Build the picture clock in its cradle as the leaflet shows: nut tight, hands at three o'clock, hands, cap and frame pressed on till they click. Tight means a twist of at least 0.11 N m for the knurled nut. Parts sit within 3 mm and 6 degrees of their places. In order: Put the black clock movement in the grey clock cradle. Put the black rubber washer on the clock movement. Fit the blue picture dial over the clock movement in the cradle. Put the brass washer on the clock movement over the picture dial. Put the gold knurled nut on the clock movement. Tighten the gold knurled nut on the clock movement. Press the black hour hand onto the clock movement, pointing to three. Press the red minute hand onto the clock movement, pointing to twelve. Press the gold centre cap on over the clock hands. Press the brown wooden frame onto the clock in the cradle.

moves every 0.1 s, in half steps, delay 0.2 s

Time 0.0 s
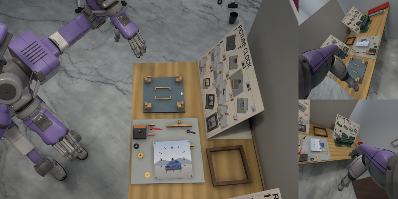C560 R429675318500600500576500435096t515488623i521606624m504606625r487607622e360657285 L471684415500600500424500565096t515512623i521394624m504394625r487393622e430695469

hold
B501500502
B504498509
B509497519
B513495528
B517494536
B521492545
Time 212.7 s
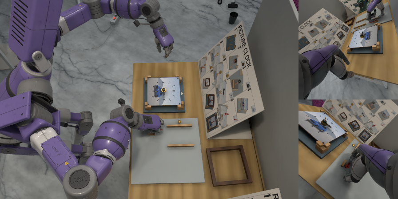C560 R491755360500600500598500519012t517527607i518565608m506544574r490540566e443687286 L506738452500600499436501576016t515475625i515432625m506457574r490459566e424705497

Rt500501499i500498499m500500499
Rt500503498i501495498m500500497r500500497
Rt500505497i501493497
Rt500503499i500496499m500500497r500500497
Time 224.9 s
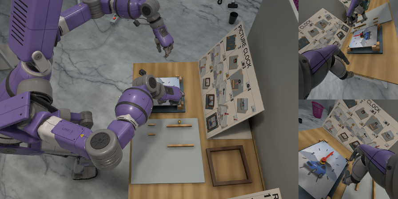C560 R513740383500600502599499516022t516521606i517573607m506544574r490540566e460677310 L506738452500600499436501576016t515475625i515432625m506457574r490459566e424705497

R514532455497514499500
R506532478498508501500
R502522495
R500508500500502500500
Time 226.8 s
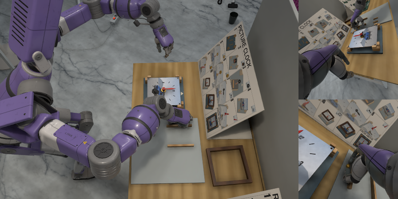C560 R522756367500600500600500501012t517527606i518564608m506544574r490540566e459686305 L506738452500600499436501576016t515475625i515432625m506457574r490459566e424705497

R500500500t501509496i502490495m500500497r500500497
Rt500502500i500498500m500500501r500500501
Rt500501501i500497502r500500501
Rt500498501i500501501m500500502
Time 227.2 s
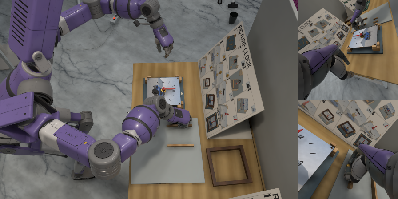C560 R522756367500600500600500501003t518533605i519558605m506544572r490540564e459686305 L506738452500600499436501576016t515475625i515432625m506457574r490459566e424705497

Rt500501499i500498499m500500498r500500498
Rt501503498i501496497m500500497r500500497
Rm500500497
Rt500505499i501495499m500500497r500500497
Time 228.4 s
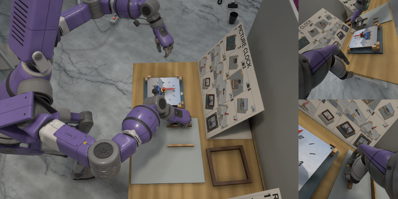C560 R522756367500600500600500501001t517534606i519557608m506543566r490541559e459686305 L506738452500600499436501576016t515475625i515432625m506457574r490459566e424705497

R489450526500494500500m500501499r500501499
R481452544500484500500
R475460560500474500500
R470464575500468500500
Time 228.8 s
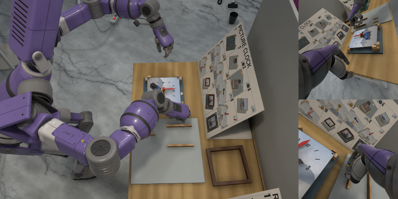C560 R520748371500600500600500505002t517534606i519557608m506544564r490543556e458682306 L505738452500600499436501576016t515475625i515432625m506457574r490459566e424705497

R467466583500464500500e512478534
R465468583500464500500
R467474578500466500500
R475484560500472500500
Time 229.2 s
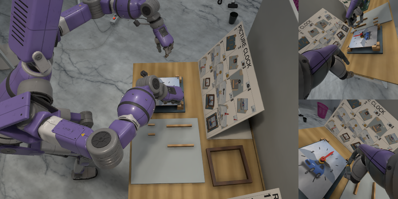C560 R514740387500600500596500529002t517534606i519557608m506544563r490543556e460678311 L506738452500600499436501576016t515475625i515432625m506457574r490459566e424705497

R483490544501476502500
R489494531501486502500
R490496523502494499500
R489504522e503494514
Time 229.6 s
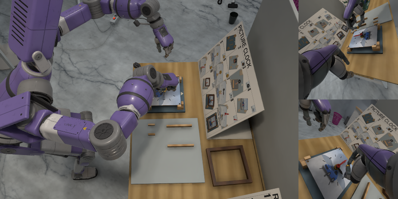C560 R509736399500600500588500547002t517534606i519557608m506544563r490543556e462676317 L506738452500600499436501576016t515475625i515432625m506457574r490459566e424705497

R491510519500496500500
R496516512
R500520504500498500500
R498514501
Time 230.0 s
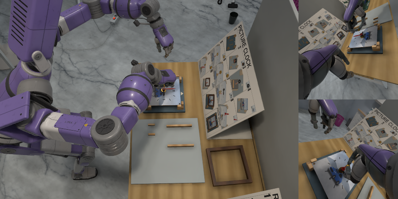C560 R507738404500600500587500550002t517534606i519557608m506544563r490543556e463675320 L505738452500600499436501576016t515475625i515432625m506457574r490459566e424705497

hold
hold
hold
R502500499
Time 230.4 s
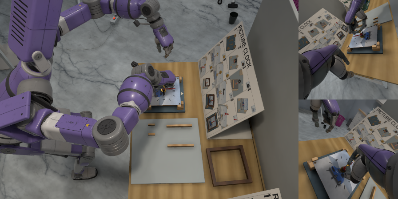C560 R506740404500600500587500550002t517534606i519557608m506544563r490543556e464677320 L505738452500600499436501576016t515475625i515432625m506457574r490459566e424705497

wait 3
R498502501
R497504499
R497506499
hold
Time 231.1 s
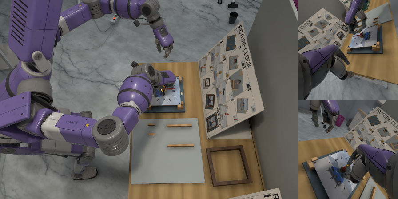C560 R507740404500600500587500550002t517534606i519557608m506544563r490543556e464677320 L506738452500600499436501576016t515475625i515432625m506457574r490459566e424705497

R500504500
R500502500
hold
hold
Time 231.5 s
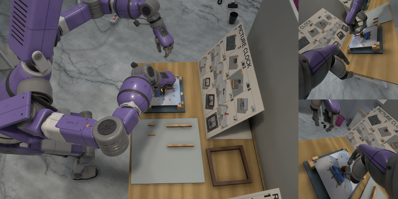C560 R506741404500600500587500550002t517534606i519557608m506544563r490543556e464677320 L506738452500600499436501576016t515475625i515432625m506457574r490459566e424705497

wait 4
R498502501
R498506501
R500508500
R500506500
hold
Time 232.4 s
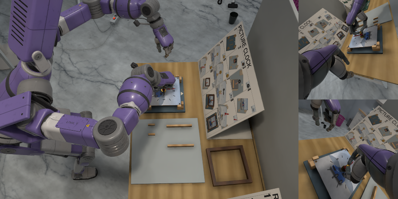C560 R506742404500600500587500550002t517534606i519557608m506544563r490543556e464678320 L506738452500600499436501576016t515475625i515432625m506457574r490459566e424705497

hold
hold
Rt502505498i501493496m500501499
hold
hold
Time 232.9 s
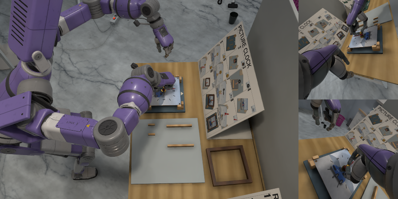C560 R506742404500600500587500550002t517534606i519557608m506544563r490543556e464678320 L506738452500600499436501576016t515475625i515432625m506457574r490459566e424705497

R501506502t501509496i502491494
R501510502t501510495i502489493
R498512501t501511495
R498514501i502488493
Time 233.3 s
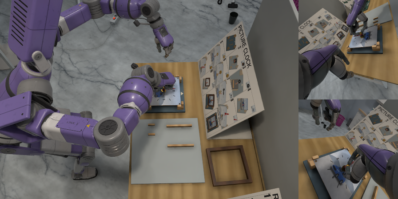C560 R506743404500600500587500550002t518534606i518557608m506545562r490543556e464678320 L505738452500600499436501576016t515475625i515432625m506457574r490459566e424705497

hold
R499512503
R501506502
R501500502
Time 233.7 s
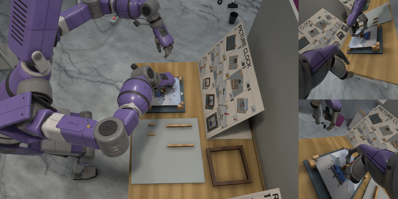C560 R506743404500600501587499550000t517535605i526554607m506545562r490543556e464679320 L505738452500600499436501576016t515475625i515432625m506457574r490459566e424705497

R501496502
R501494502t504510496i495491493
R501494502
R502494499t505509496
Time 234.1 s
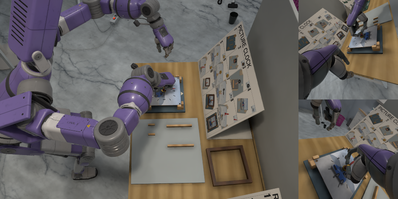C560 R506743404500600500587500550000t516535606i526554607m506545562r490543556e464679320 L506738452500600499436501576016t515475625i515432625m506457574r490459566e424705497

R503498497500500500500t504510495i501490493
R502498495t499508497i502493497
R502498495
Ri501493497
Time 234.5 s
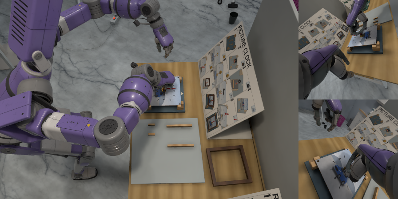C560 R506742405500600500586500551000t521540604i520551605m506545562r490543556e464678321 L506738453500600499436501576016t515475625i515432625m506457574r490459566e424705497

Rt498508496i497493496
hold
hold
Rt499509495i498492495
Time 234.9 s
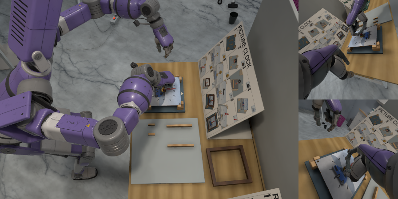C560 R506742405500600500586500551000t521541605i524550607m506545562r490543556e464678320 L505738452500600499436501576016t515475625i515432625m506457574r490459566e424705497

hold
hold
R504504494i501491494
R506506493
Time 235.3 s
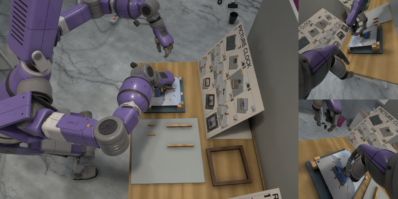C560 R505742405500600501586500551000t519541605i520551607m506545562r490543556e464678321 L505738453500600499436501576016t515475625i515432625m506457574r490459566e424705497

hold
R505506491
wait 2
R505502491t500507496i501493495m500499501r500500501
R505500491t499500499i500501498m500499505r500498504
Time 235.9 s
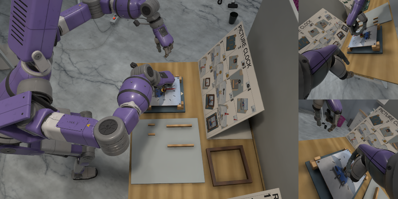C560 R505742405500600501586500551000t519541605i520551607m506545562r490543556e464679321 L505738453500600499436501576016t515475625i515432625m506457574r490459566e424705497

R505498491t498492502i498510500m500499507r500498508
R504496494t497490501i497514501m500498509r500500507
Rt498489503i498514502m500499508r500499506
R503498497t498491501i498508501
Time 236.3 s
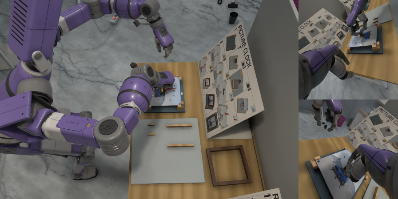C560 R505742405500600500586500551000t519538605i520555606m506544568r490541561e464679321 L505738452500600499436501576016t515475625i515432625m506457574r490459566e424705497

Rt500496500i499502500
R500498500t500499500
Ri500499500
Rt500501500
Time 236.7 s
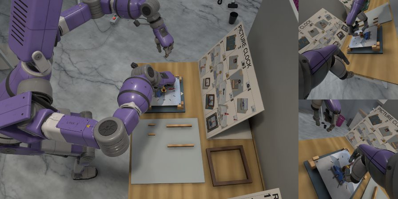C560 R506742404500600500586500550012t517528606i517566608m506543574r490540566e464678320 L506738452500600499436501576016t515475625i515432625m506457574r490459566e424705497

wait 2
R500504496i500499500
R500508494500498500500t500503499i500496499m500500499r500500499e498498494
R500508494t500502500i500498500m500501500r500500501
R499504498t500502499i500498499r501500500
Rt501506498i501495498m500500497r500500498
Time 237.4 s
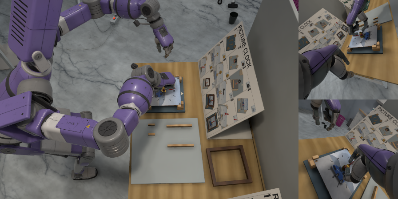C560 R506742404500600500586500551010t517529606i518564608m507543574r490540565e464678320 L506738452500600499436501576016t515475625i515432625m506457574r490459566e424705497

Rt500499500i500499500m499500500r500500501
Rt500502500i500497500m500500499r500500499
Rt500498502i500502502m500500502r500500502
Rt500501501i500498501
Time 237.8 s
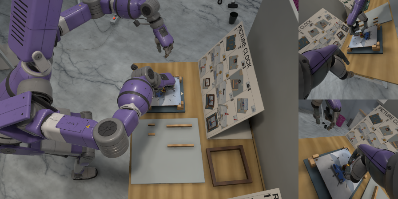C560 R506743403500600500586500551004t518533605i518561607m506543573r490540565e464678319 L506738452500600499436501576016t515475625i515432625m506457574r490459566e424705497

Rt500503501i501496501r500500501
Rt500504500
Rt500504500i500500499
Rt500500499i500498498
Rt500502498i500495497m500500498r500500498
Rt500504497i501493497m500500497r500500497
Rm500500497r500500497
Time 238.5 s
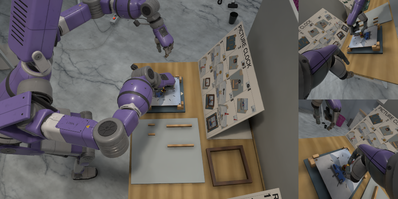C560 R506743403500600500586500551002t518535607i518559608m506543574r490540566e464678319 L505738452500600499436501576016t515475625i515432625m506457574r490459566e424705497

Rt501502499i501497499m500500497r500500497
Rm500500497r500500497
Rm500500497
Rt500502499m500500497r500501498
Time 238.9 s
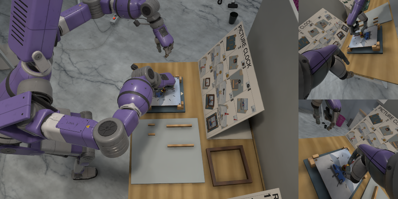C560 R506743403500600500586500551001t518535606i519558608m506543570r490540562e464678319 L506738452500600499436501576016t515475625i515432625m506457574r490459566e424705497

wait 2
R500500500
R500498500
R500496500
Rt500503499i500496498
hold
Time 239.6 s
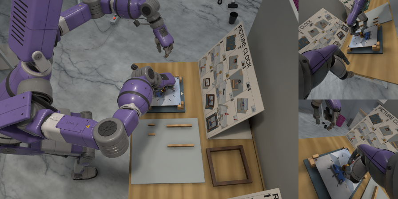C560 R506743403500600500586500551001t518535606i519558608m506543567r490541560e464678319 L506738452500600499436501576016t515475625i515432625m506457574r490459566e424705497

Ri500495498
Rt501504498m500501499r500501499
Rt501505498i501494498m500501498r500501498
Rt501503499i501496499r500501498
Rt501502499i501497499
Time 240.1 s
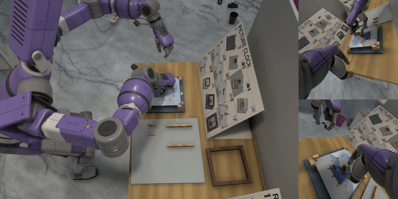C560 R506742403500600500586500551001t517535606i518558608m507544566r490542559e464678319 L506738452500600499436501576016t515475625i515432625m506457574r490459566e424705497

Rm500500501
Ri500497498r500499501
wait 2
Rt500501499i500499499
Rt500500501i501500500r500501499
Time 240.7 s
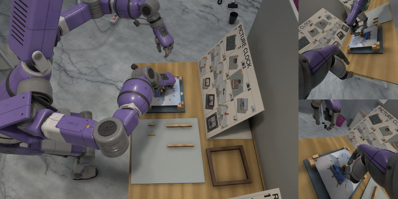C560 R506742403500600500586500551001t518535606i518557608m507544566r490541559e464678319 L506738452500600499436501576016t515475625i515432625m506457574r490459566e424705497

Rt500499500i500501500
Rt500498500i500502500
Rt500497500i500503500
Rt500496500i500503500
Rt500492501i499509500m500499503r500499503
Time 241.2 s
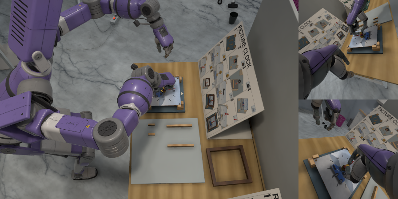C560 R506742403500600500586500551003t518533606i519559608m507544566r490542558e464678319 L506738452500600499436501576016t515475625i515432625m506457574r490459566e424705497

Rt499489501i498512500m500499505r500499505
Rm500500506r500498506
Rt499495500m500500505r500499505
Rt500499499
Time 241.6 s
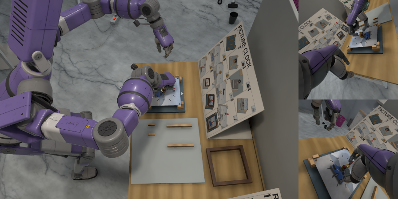C560 R506742403500600500586500551018t517524607i517569608m507543570r490541562e464678319 L506738452500600499436501576016t515475625i515432625m506457574r490459566e424705497

Rt500500499i500500499r500500502
R500490500m500500501
R500474500
R500460500
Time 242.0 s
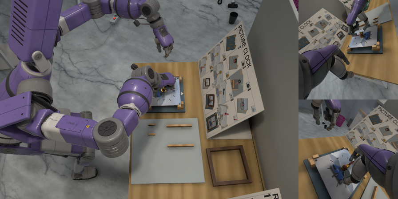C560 R506742403500600500586500551022t517521607i517572608m507543574r490540566e464678319 L506738452500600499436501576016t515475625i515432625m506457574r490459566e424705497

R500452500
R500460500
R500480500
hold
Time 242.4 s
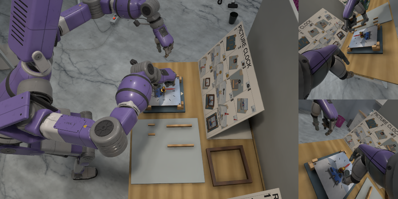C560 R506734403500600500586500551022t517521606i517572607m507543574r490540566e463675319 L506738452500600499436501576016t515475625i515432625m506457574r490459566e424705497

hold
Ri500500501
Rt500498504i500504506m499500504
Rt501490513i501514515m499502521
Rt502478517i503525516m498522542
Rt500472513i505526510m500555545
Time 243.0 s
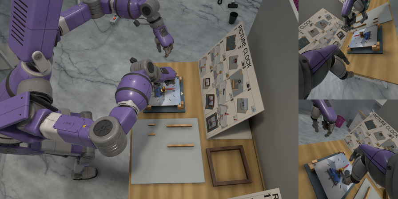C560 R506732403500600500586500551022t517521607i517573609m506543575r490540566e462674319 L506738452500600499436501576016t515475625i515432625m506457574r490459566e424705497

Rt499478504i506518502m501554529
Rt497488499m502541508
Rt497494499m501518500
hold
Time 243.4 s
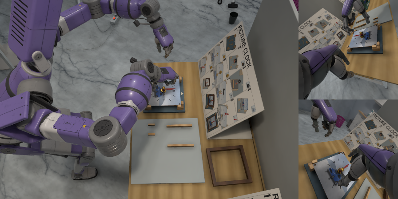C560 R506732403500600500586500551088t518493624i521604625m505588626r490540566e462674319 L506738452500600499436501576016t515475625i515432625m506457574r490459566e424705497

Rm500503500
hold
Rt500503501
R504490494t500511502i500494501m500494500
R510476483500502500500t500517502i500488501m500488500e493486492
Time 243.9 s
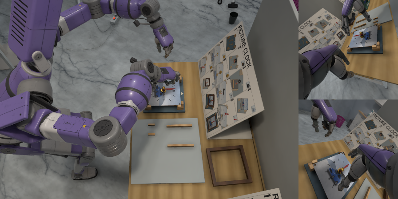C560 R506732403500600500586500551096t515488623i523606624m506606625r490540566e462674319 L506738452500600499436501576016t515475625i515432625m506457574r490459566e424705497

R522476459499508498500t500514501i500488501m500488500e485484474
R536488429501512497500t500510500i501489500m500488500e480502452
R545500410502514495500t500508500i501489500m500488500e478516442
R549508404502514495500t500511500i500490500m500488500e476520441
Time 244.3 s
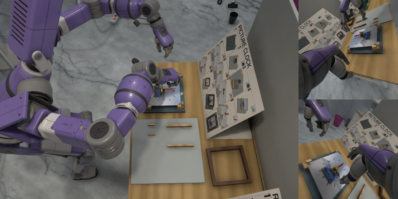C560 R510728397501600500588499548075t515504625i523593626m506594625r490540566e461672316 L505738452500600499436501576016t515475625i515432625m506457574r490459566e424705497

R549510404502514495500t500511500i500489500m500488500e473516444
R552512401502514495500t500509500i500489500m500488500e476520452
R551512403502514495500t500508500i500488500m500488500e475520456
R550514406502514495500t500508500i500494500m500495500e479518463
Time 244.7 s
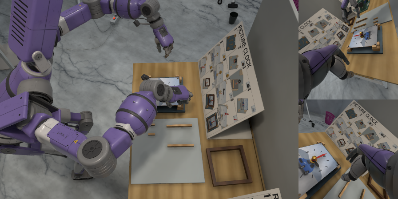C560 R520730376505600502592495538049t515516625i524580626m506580626r490540566e456676303 L506738452500600499436501576016t515475625i515432625m506457574r490459566e424705497

R548512407501514493500t500504500i500494500m500495500
R547512405501514493500t500501499i500498499m500499499
R549512402501514493500t501505498i500495499m500495499r500500499
R548512407501514493500t500502500i500499500m500498500r500499500e489514483
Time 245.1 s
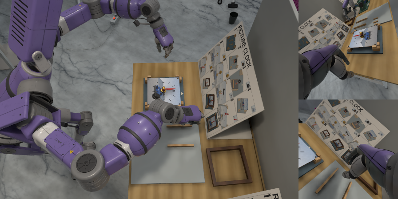C560 R531733356509600503595490528032t515523625i524570626m506571626r490540566e451680295 L506738452500600499436501576016t515475625i515432625m506457574r490459566e424705497

R552514405501514493500r500500501e491508489
R551514408501516493500r500500501e494514492
R548518411500516494500e504518498
R543524415500514496500e504520500
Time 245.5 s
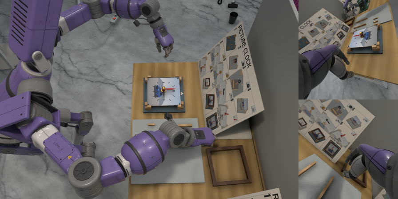C560 R543735335514599503597486518028t515525625i524568626m506568625r490540566e448683291 L506738452500600499436501576016t515475625i515432625m506457574r490459566e424705497

R533528437500510496500e506516504
R518532465499506498500
R508522488499504498500
R501512497
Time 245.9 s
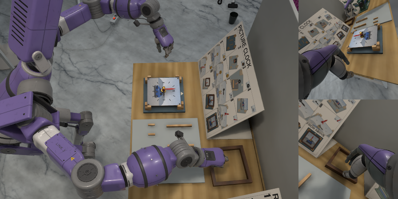C560 R551741319517599502598483509028t515525625i524568626m506568625r490540566e449687291 L506738452500600499436501576016t515475625i515432625m506457574r490459566e424705497

hold
hold
hold
hold
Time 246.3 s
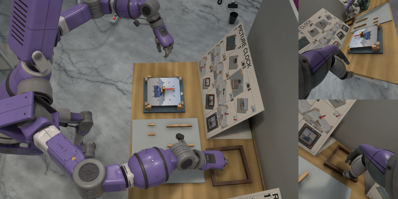C560 R551743319518598502598482508028t515525625i524568626m506568625r490540566e449688291 L506738452500600499436501576016t515475625i515432625m506457574r490459566e424705497

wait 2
R500514500
R499528498498498501500
R499536498
R500536500
R498530501
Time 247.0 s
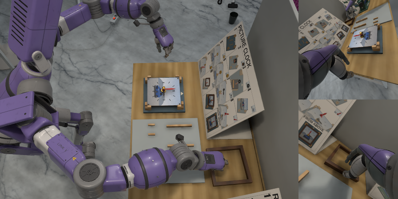C560 R551746318517598501598483509028t515525625i524568626m506568625r490540566e449690291 L505738452500600499436501576016t515475625i515432625m506457574r490459566e424705497

R498522501
R500512500
hold
hold
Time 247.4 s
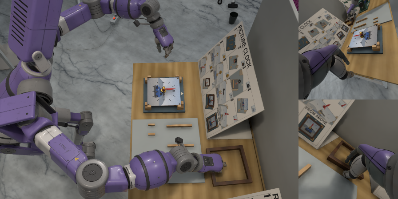C560 R551752318517598501598483509028t515525625i524568626m506568625r490540566e450692292 L506738452500600499436501576016t515475625i515432625m506457574r490459566e424705497

hold
Rt500507500i500494500m500495500
hold
Ri500494500m500495500
Rt500505500i500494500m500495500
Rt500502500i500498500m500499500
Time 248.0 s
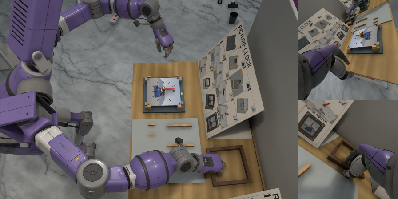C560 R551753318517598501598483509020t515530625i524564626m506565625r490540566e450692292 L506738452500600499436501576016t515475625i515432625m506457574r490459566e424705497

Rt501508498i499496499m500497499r500500499
Rt501513496i499494498m500495498r500500497
Rt501512496
Rt501509497i499494498r500500497
Rr500500497
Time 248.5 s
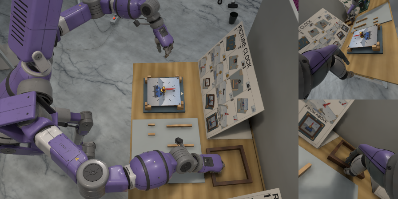C560 R551753318517598501598483509010t515535624i524560626m506560625r490540565e450692292 L506738452500600499436501576016t515475625i515432625m506457574r490459566e424705497

Rt500508498r500500497
Rt500508498r500500497
Ri499495499m500497499r500500497
Rt501507498i499496499
